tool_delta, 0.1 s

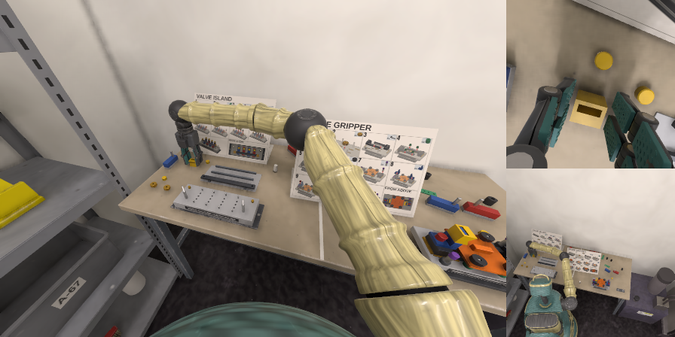R -284 470 653, -1 100 0, 98 1 -20, 46. Base. Camera 501, 0 63 78, 100 0 0

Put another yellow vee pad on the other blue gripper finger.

R500500500500500500460 B500500500
